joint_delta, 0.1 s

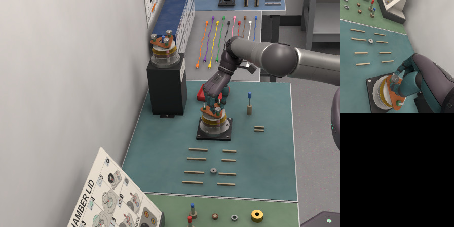R joints -31 66 -72 100 102 87 -121, 552 -24 126, 0 0 -100, 62 79 0, 12, tips 16 28 125, 15 65 126, 7 44 69, -10 42 61, -22 41 55. Torso joints 753. Base. Camera 308 1378 1180, 23 -77 -60, -97 -23 -8

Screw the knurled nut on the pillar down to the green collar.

R500500500500500500500499t490501500i509499500m500500500l500500499 B500500500
